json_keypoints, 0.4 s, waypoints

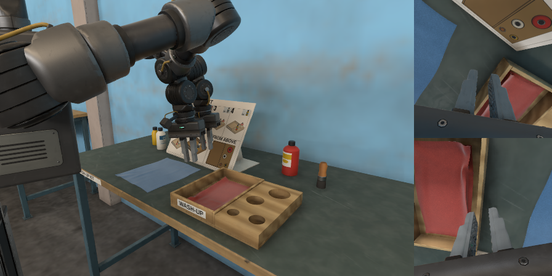R 452 -20 123, 8 -10 -99, -61 78 -12, 18. L 562 67 121, 7 -9 -99, 61 -78 12, 17. Base. Camera 125 -715 401, 47 84 -27, 87 -49 -2
{"right": {"points": [442.7, -9.0, 241.8, 463.2, -35.2, 125.0, 440.3, -5.8, 120.4]}, "left": {"points": [553.4, 78.2, 240.1, 573.2, 52.8, 123.0, 550.7, 81.4, 118.8]}, "base": [0.0, 0.0, 0.000]}

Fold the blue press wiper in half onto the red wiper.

{"right": {"points": [442.1, -9.4, 242.1, 462.7, -35.6, 125.3, 439.8, -6.3, 120.7]}, "left": {"points": [552.7, 78.0, 240.9, 572.4, 52.7, 123.9, 550.0, 81.3, 119.6]}, "base": [0.0, 0.0, 0.193]}
